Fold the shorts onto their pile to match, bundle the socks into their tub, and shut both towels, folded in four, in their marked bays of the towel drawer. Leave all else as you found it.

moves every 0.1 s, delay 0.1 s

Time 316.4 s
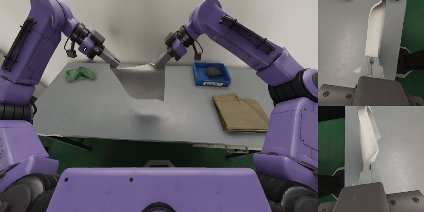C557 R500574350433574499498499600003e599557300 L457573351561579503505500400005e386571285 E500557

R503499497500500501500 L493497496501477499500
R503500497500500501500 L493497497501476499500
R504500497500500501500 L494498498501476499500
R504500497500500501500 L494499498500476499490e487500481
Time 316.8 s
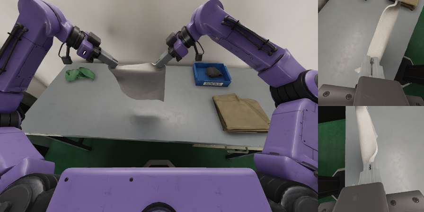C557 R501574349432573500499499600003e601557300 L455572350559578520531501405006e381571278 E500557

R505500498500500501500 L494499498500476499500e489500483
R505500498500500501500 L494499498500476499500
R505500498 L494498498500476499500
R505500497500499501500 L494498498501476500500
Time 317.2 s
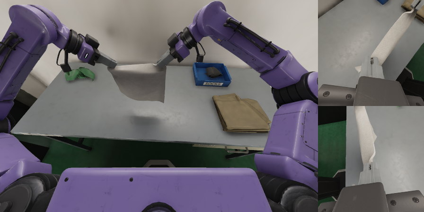C557 R502574348430572500499499600003e603558299 L454572350553577535556500417004e378571273 E500557

R505500497 L495499497501476500500
R506500497500500501500 L495499497501476499500
R506500498500500501500 L496499497501476497500
R506500498501500501500 L496499497501476496500
